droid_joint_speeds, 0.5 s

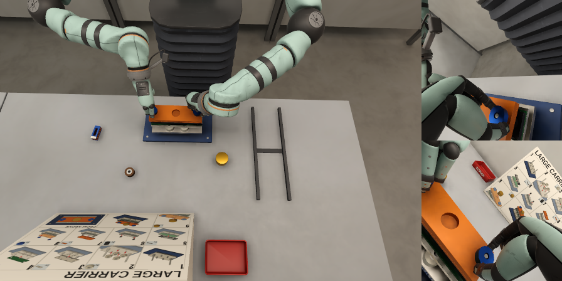R joints 38 44 -57 116 48 -92 92, 428 -129 116, 0 0 -100, 99 12 0, 13, tips 14 21 104, 13 56 105, 5 38 53. L joints 60 25 -63 69 128 -90 -54, 428 12 117, 0 0 -100, 59 81 0, 13, tips 14 -22 104, 12 -57 105, 6 -37 53. Torso joints 397. Base. Camera 814 40 792, -39 2 -92, -1 100 3

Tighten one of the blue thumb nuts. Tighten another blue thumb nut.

[0.00, 0.00, 0.00, 0.00, 0.00, 0.01, 0.00, 0.77, -0.010, -0.032, 0.006, -0.003, 0.031, 0.006, 0.000, 0.000, 0.000, 0.00, 0.00, 0.00, 0.00, 0.00, 0.00, 0.00, 0.76, 0.004, 0.024, 0.003, -0.005, -0.036, 0.007, 0.000, 0.000, 0.000, 0.000, 0.000, 0.000, 0.000]
